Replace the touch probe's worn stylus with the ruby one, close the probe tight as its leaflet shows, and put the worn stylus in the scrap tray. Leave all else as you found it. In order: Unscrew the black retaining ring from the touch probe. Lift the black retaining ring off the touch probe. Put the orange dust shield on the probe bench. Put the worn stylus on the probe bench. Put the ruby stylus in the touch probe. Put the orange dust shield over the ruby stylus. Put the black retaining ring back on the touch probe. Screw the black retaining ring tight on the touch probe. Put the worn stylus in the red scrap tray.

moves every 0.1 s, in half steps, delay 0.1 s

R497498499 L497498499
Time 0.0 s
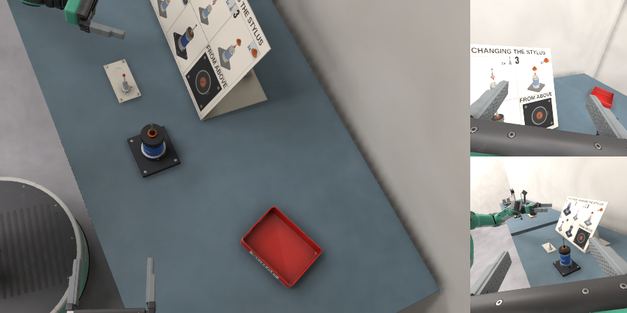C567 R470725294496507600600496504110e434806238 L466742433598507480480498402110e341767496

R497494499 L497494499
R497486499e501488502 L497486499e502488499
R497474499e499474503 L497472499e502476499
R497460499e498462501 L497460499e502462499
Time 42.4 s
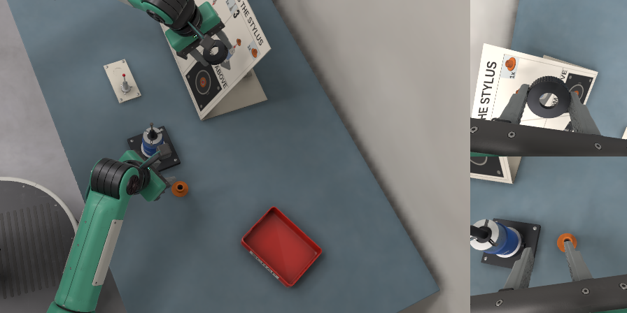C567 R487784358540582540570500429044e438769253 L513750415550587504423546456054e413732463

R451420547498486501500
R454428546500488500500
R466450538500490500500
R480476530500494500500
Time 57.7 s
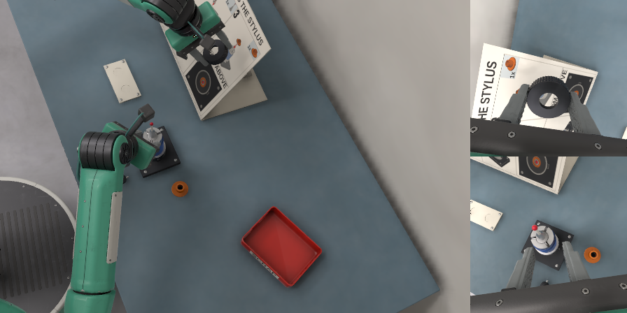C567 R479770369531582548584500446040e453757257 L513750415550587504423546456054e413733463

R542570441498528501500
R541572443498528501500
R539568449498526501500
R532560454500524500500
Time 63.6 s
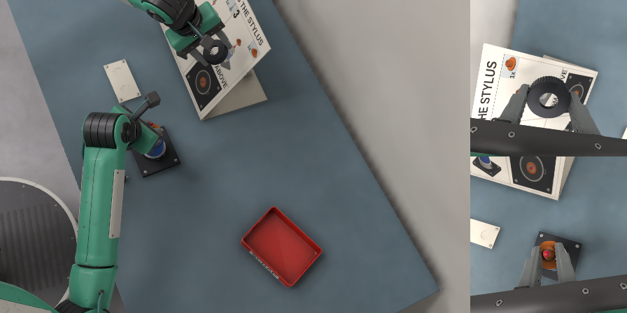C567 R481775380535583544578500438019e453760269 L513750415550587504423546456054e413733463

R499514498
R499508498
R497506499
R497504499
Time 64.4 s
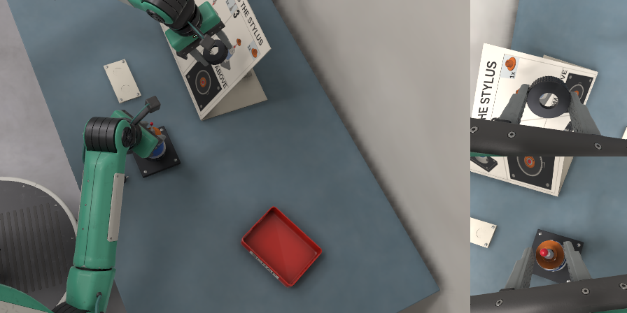C567 R481779380535583544578500438042e452762268 L513751415550587504423546456054e413733463

hold
hold
hold
R492480491 L482504484501504506500
R482460479 L465510463502506514500
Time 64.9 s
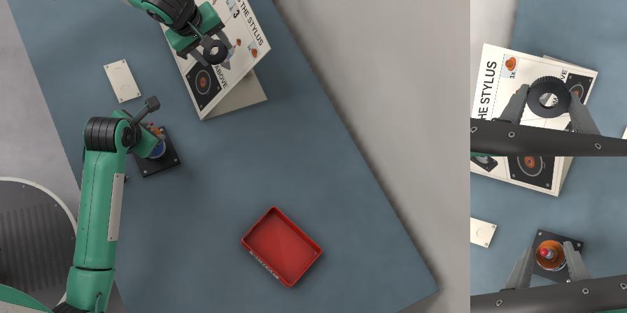C567 R481779380535583544578500438042e452762268 L513750415550587504423546456054e413733463

R479446470 L444516439500510522500
R477444462498502501500 L431520425501512528500
R489452439497510503500 L424522417503514532500e523504468
R503464416497518503504 L424520417503516533500e526500465
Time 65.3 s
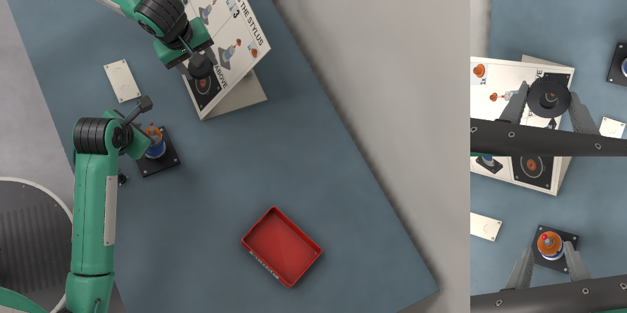C567 R477769374535583543578500437042e453759264 L503754404537593502415535462054e415734459

R515480398497522503500 L423520416501516534500
R521488391497522503500 L421522416501516532500
R523492395496522502500 L426528423502514530500e521504463
R519494407496520502500 L435536434501512528500e523480482
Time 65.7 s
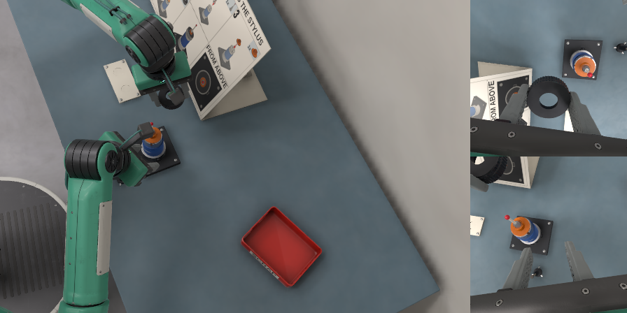C567 R480764354539585537568501427046e451756250 L488759387515599500405515473054e420736451

R512494432496514502500 L457548460500510522500e516476496
R506496458496510502500 L479560485499506513500e502498499
R503496481 L494566501e491518499
L496566502
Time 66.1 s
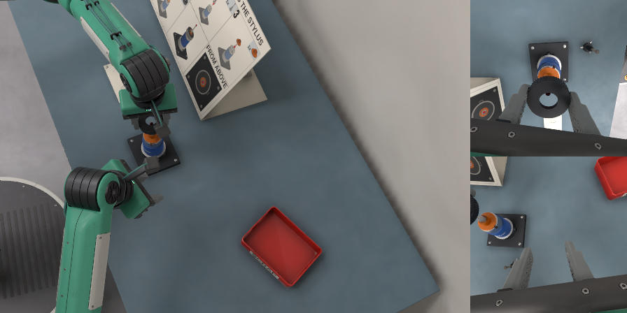C567 R483763339542586531560500420046e448752238 L478768377500600501402500479054e422734449

L498550501
L498534501
L498520501
L498514501
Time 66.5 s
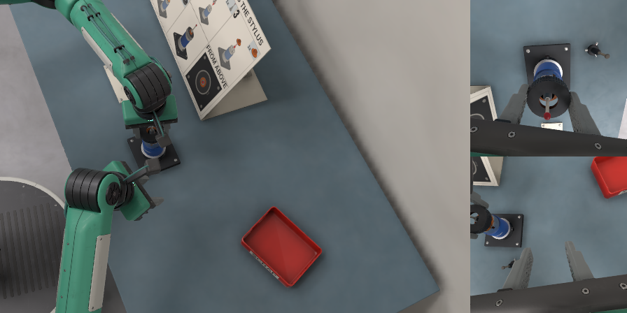C567 R483763338542586530559499419046e448752237 L478780377500600500402500480054e420739449

hold
hold
hold
hold
hold
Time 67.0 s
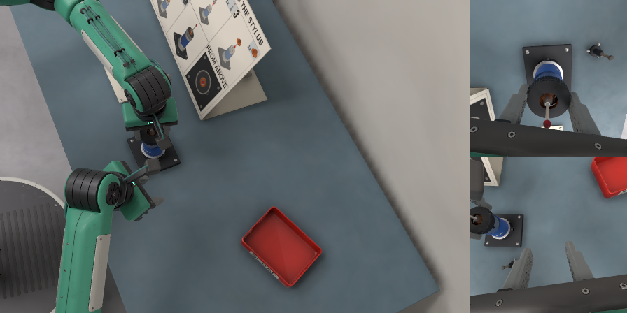C567 R483763338542586530559499419046e448752237 L478782377500600500402500480054e420740449

L497496503
hold
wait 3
L497504499
L498508501
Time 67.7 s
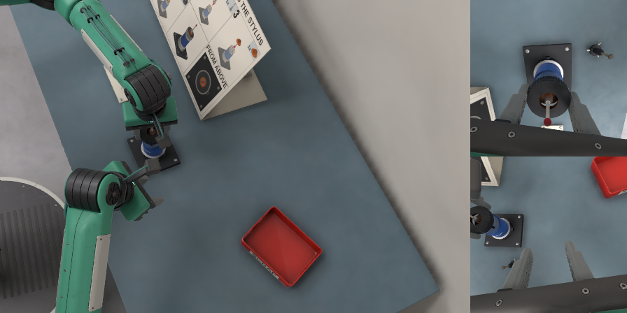C567 R483763338542586530559499419046e448752237 L478781378500600500402500480054e419740449

L498510501
L498510501
L498512501
L498498501
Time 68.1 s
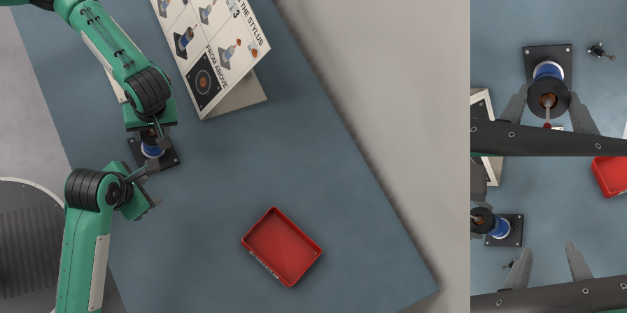C567 R483763338542586530559499419046e448752237 L478783378500600500402500480054e419740449

hold
hold
L496498502
hold
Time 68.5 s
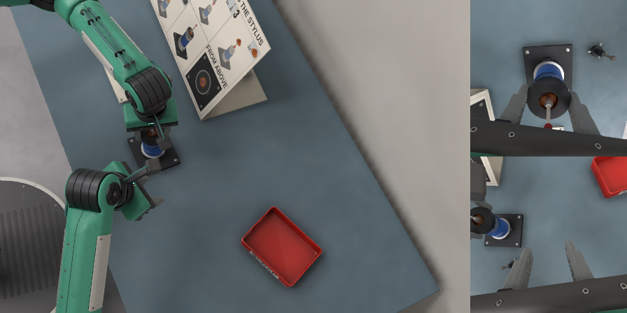C567 R483763338542586530559500419046e448752238 L479783378500600500402500480054e419740449

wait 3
L499500503
L497500503
hold
L496500500
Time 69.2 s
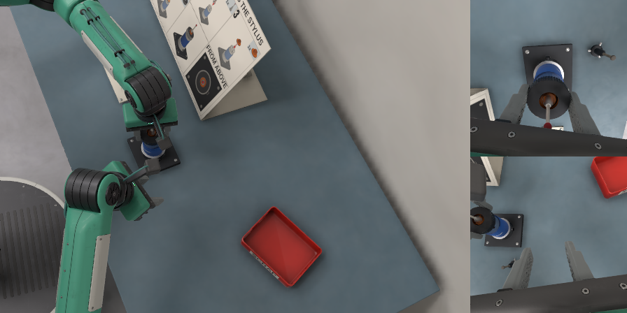C567 R483763338542586530559499419046e448752237 L478783378500600500402500480054e419740449

hold
L497498497
hold
L499498498
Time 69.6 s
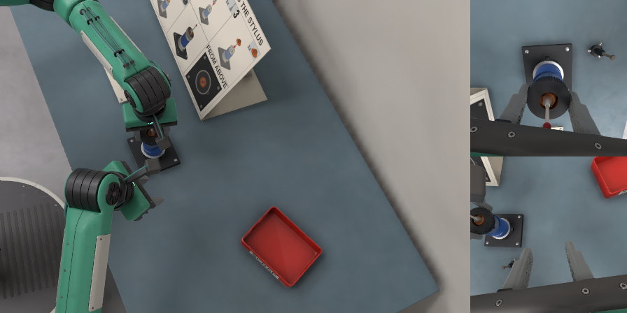C567 R483763338542586530559499419046e448752237 L478783378500600500402500480054e419741449

L500498500
L501498502
hold
hold
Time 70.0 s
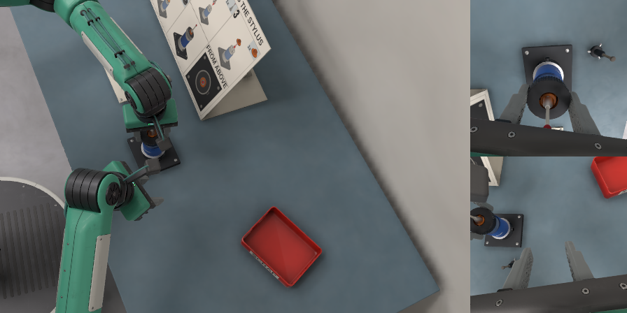C567 R483763338542586530559499419046e448752237 L479783377500600500402500480054e419741448

L496500502
hold
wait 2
L496500502
L496504502
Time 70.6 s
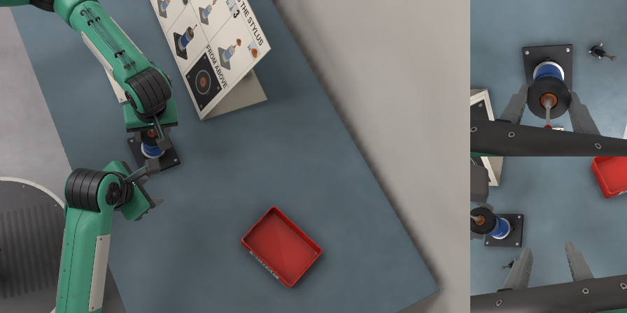C567 R483763338542586530559499419046e448752237 L478784378500600500402500480054e419741449

L496506502
L498508501
hold
L496498502
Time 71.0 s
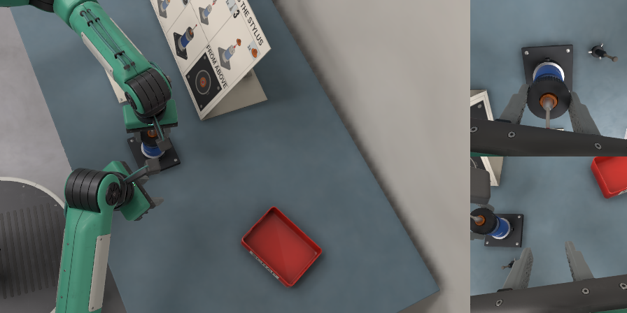C567 R483763338542586530559499419046e448752237 L479784378500600500402500480054e419741449

hold
hold
hold
hold
hold
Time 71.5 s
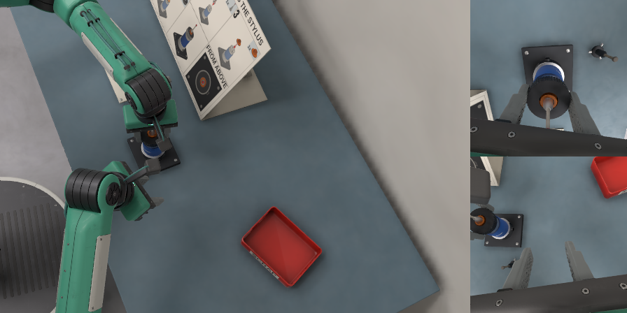C567 R483763338542586530559499419046e448752237 L478784378500600500402500480054e419741449

hold
L496498502500508500500
L496500502500546500500
L496500502500588500500
L496500502501610502500e514466512
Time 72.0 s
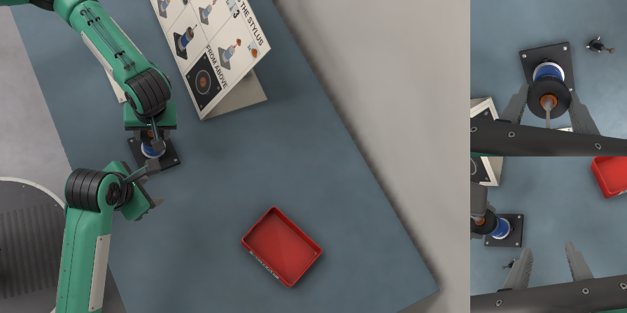C567 R483763338542586530559499419046e448752237 L478784378500600500400500501054e419740449

L498500501503616501500
L498500501501616502500
L496500502500616500500
L496500502500616500500e510466509
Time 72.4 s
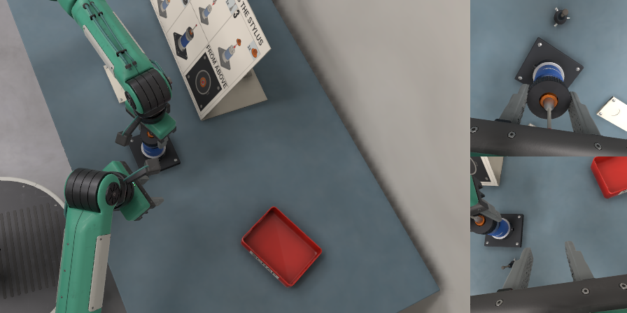C567 R483763338542586530559499419046e448752238 L479784378500600500434500575054e421734451

L496500502500616500500
L498500501501616502500
L498500501501616502500
L498500501502616499500e510474502
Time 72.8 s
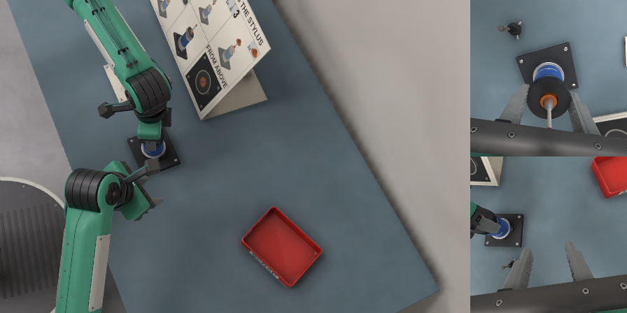C567 R483763338542586530559499419046e448752237 L478785378499600500511500599054e423728453

L498500501500616500500
L497500499500616500500
L497500499500610500500
L497500499500584500500e504484500
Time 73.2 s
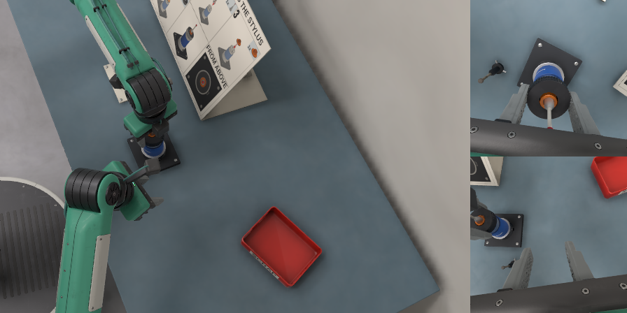C567 R483763338542586530559499419046e448752238 L478785378500600500586500551054e425722454

L497500499500558500500
L497500499500542500500
L497500499500538500500
L497500499498538501500
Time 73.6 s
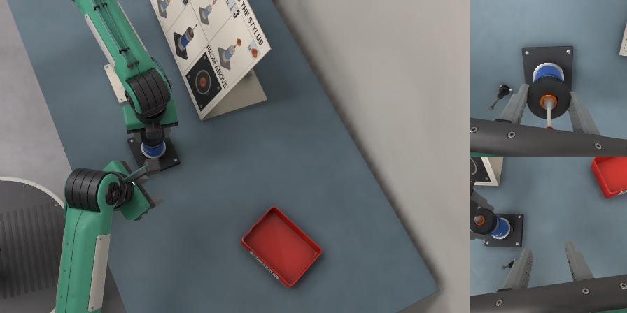C567 R483763338542586530559499419046e448752237 L479785378500600501599500517054e425720454

L497500499498538501500
L497500499498538501500
L497500499500538500500e503490501
L497500499500538500500
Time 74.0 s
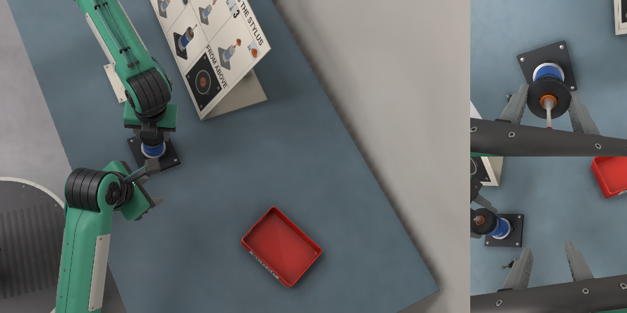C567 R483763338542586530559499419046e448752237 L479785378500600500600500493054e426719454

L497500499500538500500
L496500500498538501500
L496500500498544501500
L496500500500570500500
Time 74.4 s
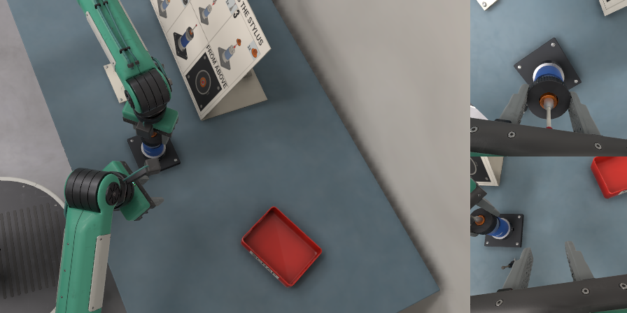C567 R483763338542586530559499419046e448752238 L479785378500600500594500465054e426717454

L496500500500598500500e506484498
L496500500501612502500
L496500500501614502500
L496500500501616502500
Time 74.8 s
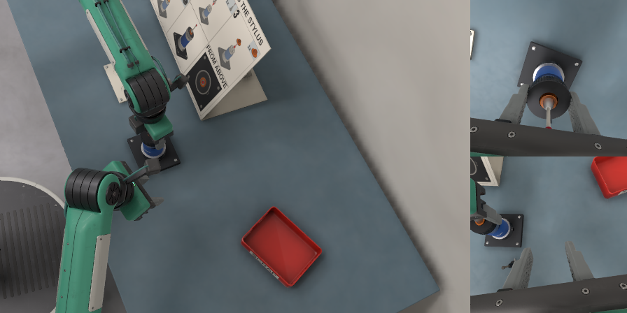C567 R483763338542586530559499419046e448752237 L479785378501600500550500413054e427714455

L496500500501616502500e507484495
L496500500501616502500
L496500500501608502500
L496500500501570502500
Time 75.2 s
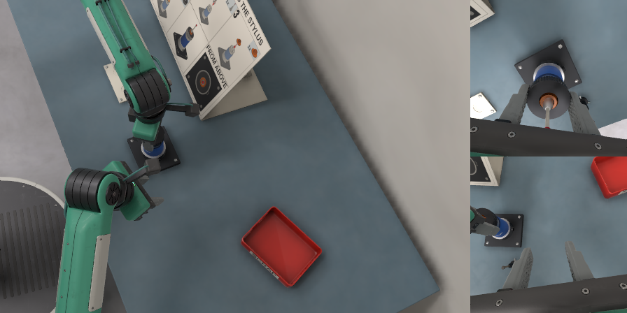C567 R483763338542586530559499419046e448752237 L479785378501600500469501405054e428710454

L496500500501528502500
hold
hold
L498498501500500500500
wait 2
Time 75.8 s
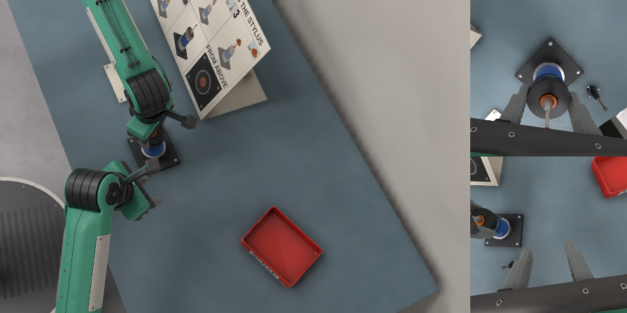C567 R483763338542586530559499419046e448752237 L479785378501600500449501414054e428710454

hold
L496500502500486500511
L496500500498470501500
L496500500498436501500
L498498501500404500500
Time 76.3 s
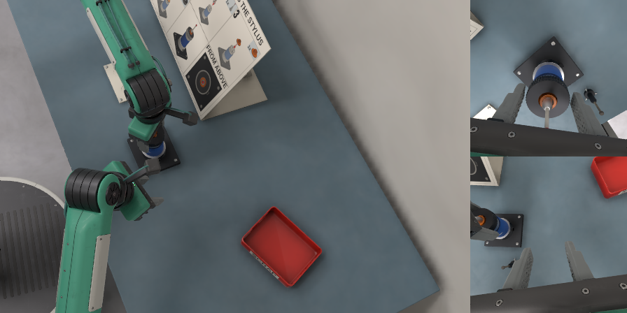C567 R483763338542586530559499419046e448752237 L478785378500600500463500407065e428710454

L498498501500388500500e497514499
L498498501499384498500
L498498501499384498500
L496500502499384498500
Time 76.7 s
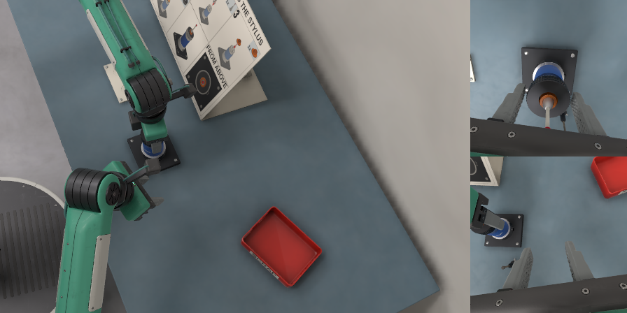C567 R483763338542586530559499419046e448752237 L479785378500600500541500409065e427713455

L496500502500384500500e498516496
L498498501500384500500
L498498501500384500500
L498498501499384498500
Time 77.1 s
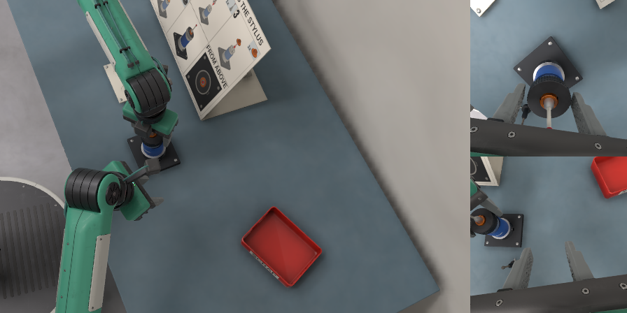C567 R483763338542586530559499419046e448752237 L478785378500600500595500469065e426717455

L498498501499384498500e497518497
L498498501500384500500
L498500501500384500500
L498500501499384498500
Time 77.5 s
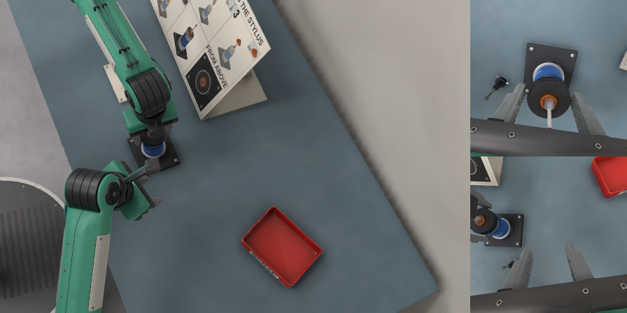C567 R483763338542586530559499419046e448752238 L479785378500600500586500551065e425721454

L496498502499386498500e494522496
L496498502499386498500
L498498501499384498500
L497500499498384501500
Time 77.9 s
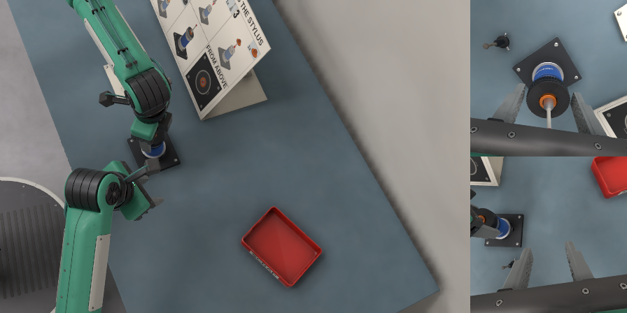C567 R483763338542586530559499419046e448752237 L478785378500600500521500598065e423726454

L498498501500384500500e494524492
L498498501499384498500
L497498499499384498500
L497498499499384498500
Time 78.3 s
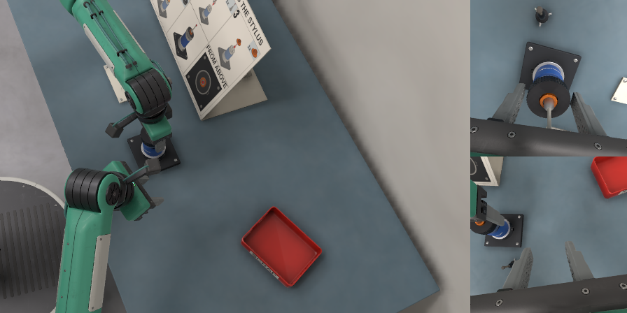C567 R483763338542586530559499419046e448752237 L479785378500600500441500581065e422732452

L498498501499384498500e491528489
L496498502499388498500
L496498502499404498500
L498500501500424500481
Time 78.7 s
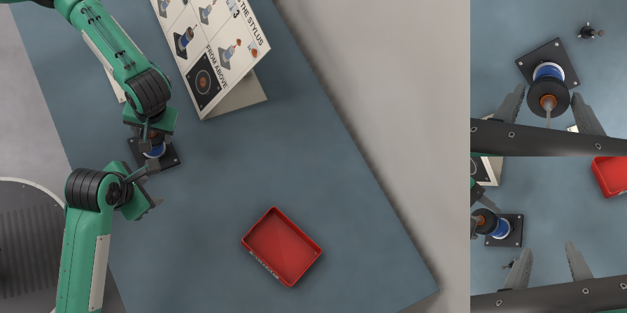C567 R483763338542586530559499419046e448752237 L478785378500600500401500512065e419739450

L500498500500450500500
L498500501
L496500502500532500500e506484508
L496500502500582500500
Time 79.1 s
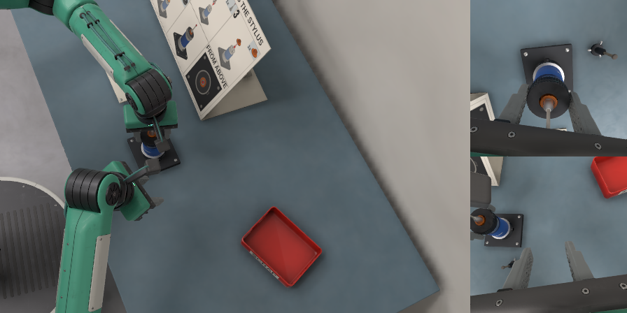C567 R483763338542586530559499419046e447752237 L479785378500600500401500486055e418743448

L496500502500610500500
L496500502500616500500
L496500502502616499500e512464512
L498500501503616501500
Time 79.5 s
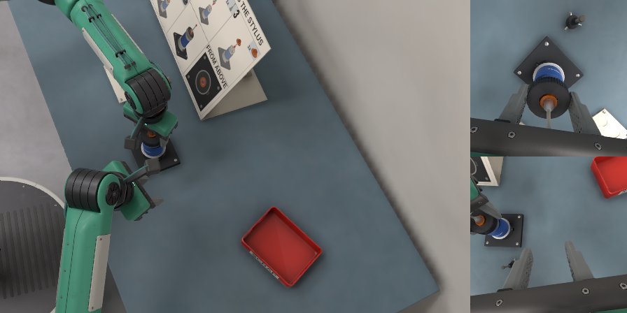C567 R483763338542586530559499419046e448752237 L478785378500600500419500559055e420737451

L498500501501616502500
L498500501501616502500
L498500501501616502500e510470504
L498500501503616501500
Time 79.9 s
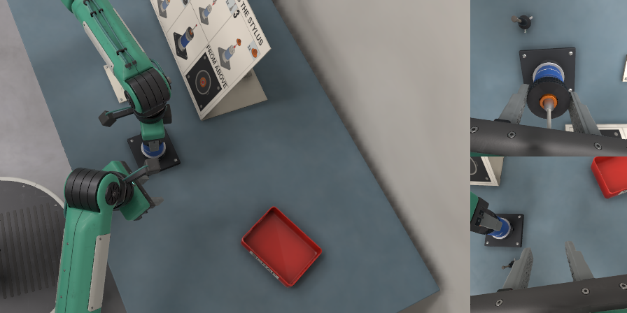C567 R483763338542586530559499419046e448752237 L478785378500600499490501599055e422730453

L498500501503616501500
L498500501502616499500
L498500501502616499500e511472500
L497500499502616499500
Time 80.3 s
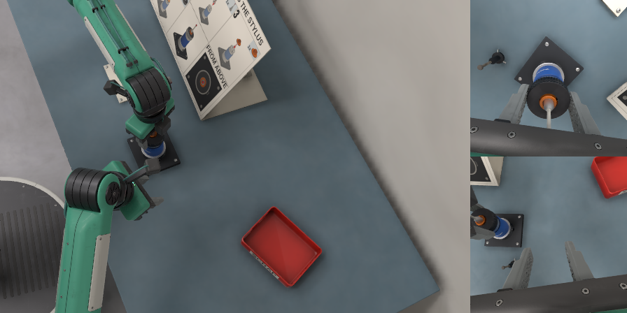C567 R483763338542586530559499419046e447752237 L478785378500600499567501574055e423725454

L497500499502616499500
L497500499502616499500
L497500499502618499500
L497500499502618499500e511476495
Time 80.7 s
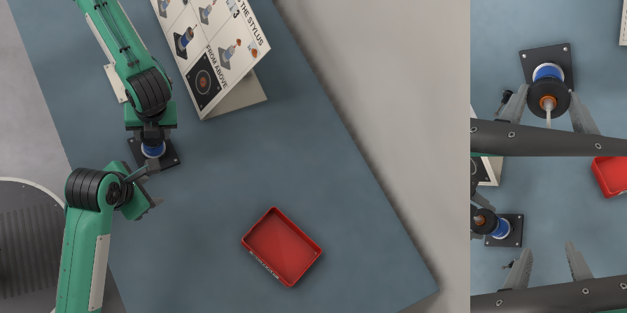C567 R483763338542586530559499419046e447752237 L479785378500600499600500500055e425720455

L497500499502616499500
L495500498502616499500
L495500498500616500500
L495500498501616502500
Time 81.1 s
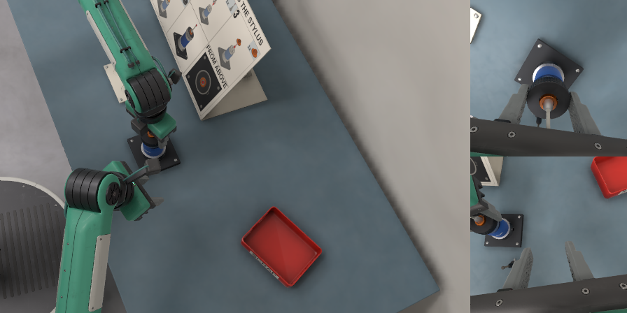C567 R483763338542586530559499419046e448752237 L479785378500600500567500425055e426715455

L496500500501616502500e506482498
L496500500501616502500
L496500500501616502500
L496500500501608502500
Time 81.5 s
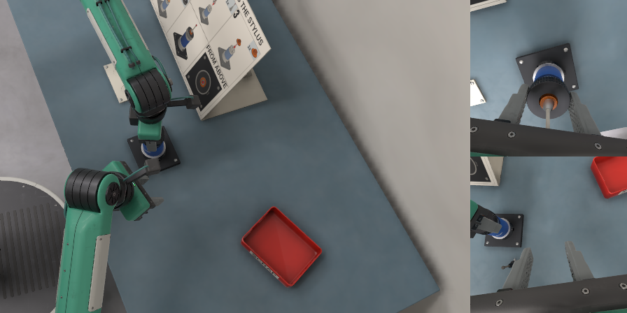C567 R483763338542586530559499419046e448752237 L479785378500600500489500401055e427712455

L496498500503570501500
L496498500502528499500
hold
hold
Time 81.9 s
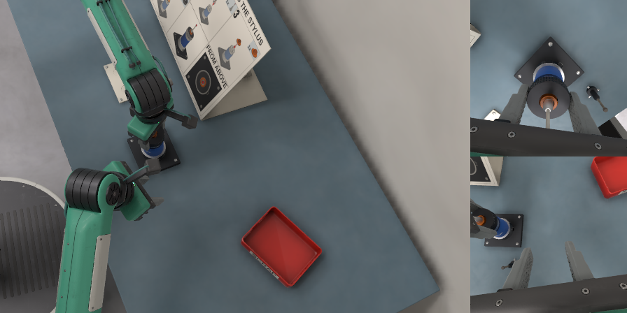C567 R483763338542586530559499419046e447752237 L479785378500600500450500414055e427711454

L496498500500488500510e503496497
L496498500500470500500
L496498500500436500500
L498498501500404500500
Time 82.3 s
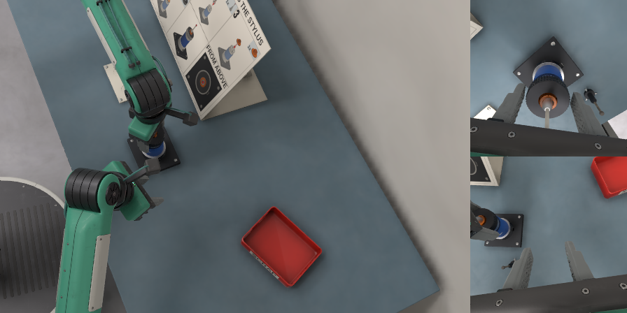C567 R483763338542586530559499419046e447752237 L478785378500600500463500407065e428710454

L499498503499386498500
L499500503499384498500e497514499
L498498501499384498500
L498498501500384500500
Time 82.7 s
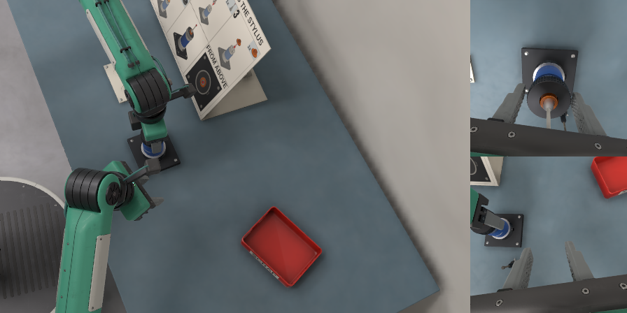C567 R483763338542586530559499419046e447752237 L479785378500600500541500409065e427713455

L496498502500384500500
L498498501500384500500e498516496
L498498501499384498500
L498498501499384498500
